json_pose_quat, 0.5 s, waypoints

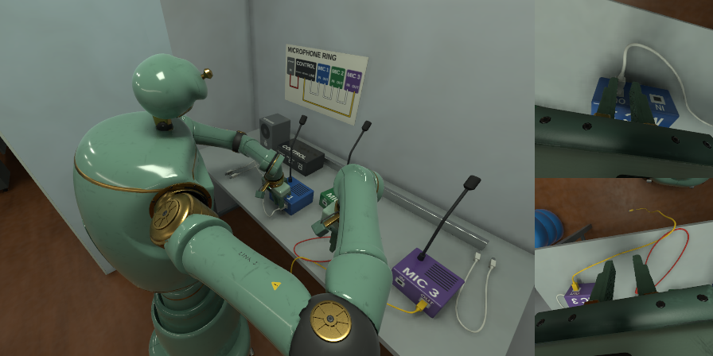R 408 -324 998, 0 0 -100, -32 95 0, 27. L 412 29 861, 17 6 -98, -25 97 2, 19. Base. Camera 104 -593 1507, 31 74 -60, 92 -40 -2
{"right": {"position": [0.408, -0.324, 0.998], "rotation": [0.001, 0.164, -0.986, -0.002], "gripper": 0.027}, "left": {"position": [0.412, 0.029, 0.861], "rotation": [0.087, -0.126, 0.988, 0.020], "gripper": 0.019}, "base": [0.000, 0.000, 0.000]}

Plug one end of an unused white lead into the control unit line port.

{"right": {"position": [0.408, -0.324, 0.999]}, "left": {"position": [0.378, 0.069, 0.896], "rotation": [0.038, 0.190, 0.979, 0.067]}, "base": [0.000, 0.000, 0.001]}
